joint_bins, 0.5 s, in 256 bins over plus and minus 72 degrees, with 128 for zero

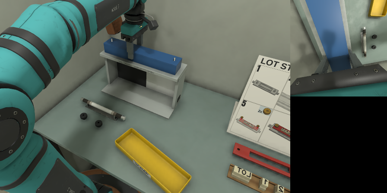R joints 0 -14 107 0 87 -82, 511 0 217, 0 0 -100, -99 15 0, 56. Camera -112 -262 627, 68 24 -69, 34 -94 2

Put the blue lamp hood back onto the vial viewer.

128 128 128 128 128 128 157
